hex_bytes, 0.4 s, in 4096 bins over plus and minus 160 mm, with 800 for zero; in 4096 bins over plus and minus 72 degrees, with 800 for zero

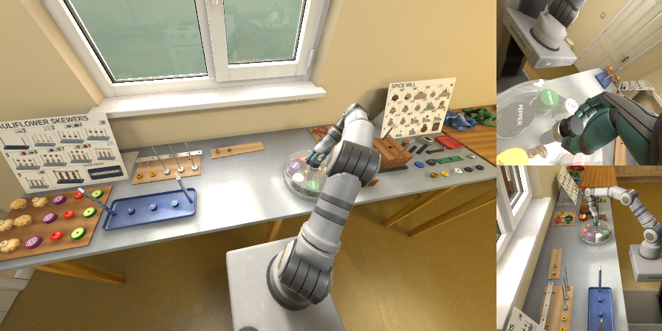R 282 510 462, 0 100 0, -92 0 -40, 38, tips 13 14 104, 18 65 105, 4 64 105. Base. Camera 635, 0 75 66, 100 0 0

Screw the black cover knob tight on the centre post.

8007FE7FB7FE7FC7FE8987FE80F7FF8007E78038007EE800800800800
